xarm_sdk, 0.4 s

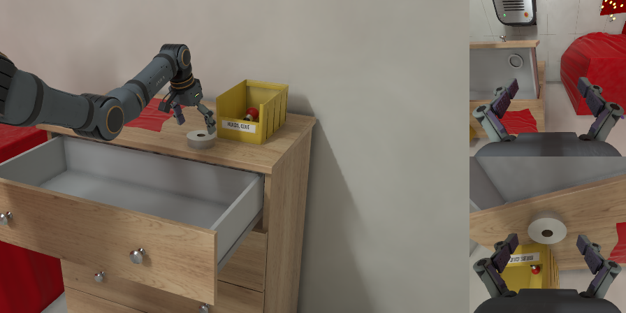R 734 -255 1006, 34 -9 -94, 26 97 0, 105. L 402 338 1184, 0 0 -100, 0 100 0, 106. Camera -483 -883 1512, 85 35 -40, 39 -92 2
right.set_servo_cartesian([734.0, -254.7, 1006.0, -179.9, 20.4, 165.0])
right.set_gripper_position(839)
left.set_servo_cartesian([402.4, 337.9, 1183.7, -180.0, -0.1, 180.0])
left.set_gripper_position(850)

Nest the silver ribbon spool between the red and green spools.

right.set_servo_cartesian([746.1, -258.1, 974.7, -179.9, 20.5, 165.0])
left.set_servo_cartesian([402.6, 337.7, 1183.6, -180.0, 0.0, 180.0])
